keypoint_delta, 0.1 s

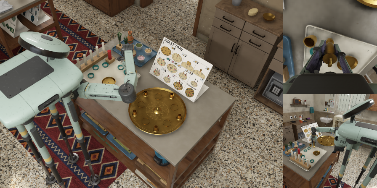R -84 1502 1408, 0 100 0, -44 0 -90, 25. Base. Camera 2377, 0 78 63, 100 -1 0

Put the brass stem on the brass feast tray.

R504468494496499492506499507 B500500500
